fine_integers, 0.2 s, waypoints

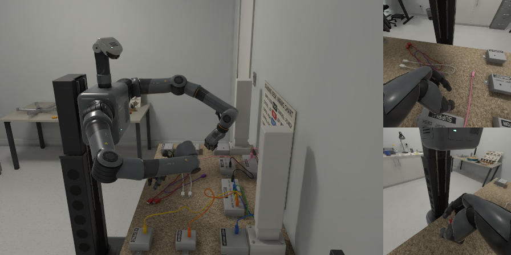R 298 -245 134, -40 -35 -85, -53 84 -10, 11, tips 17 27 123, 25 66 125, 6 44 75, -13 40 66. L 566 171 140, 7 57 -82, 79 47 39, 11, tips 16 -27 124, 25 -65 125, 6 -44 75, -13 -40 67. Base. Camera 497 -1399 808, -3 94 -34, 100 3 0
29789,-24524,13360,6949,-25224,3303,1118,1656,2722,12333,2521,6580,12519,560,4400,7496,-1313,4048,6635,56606,17091,13978,-12696,-25104,-8328,1076,1642,-2728,12389,2516,-6515,12479,560,-4392,7454,-1311,-4034,6673,0,0,0

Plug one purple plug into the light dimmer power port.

29686,-24607,13348,6943,-25245,3288,1194,1665,2729,12335,2511,6576,12520,560,4401,7506,-1335,4063,6584,54135,16023,12978,-16045,-23009,-7700,1077,1648,-2729,12393,2524,-6509,12481,560,-4331,7443,-1322,-4043,6627,-2,-4,3
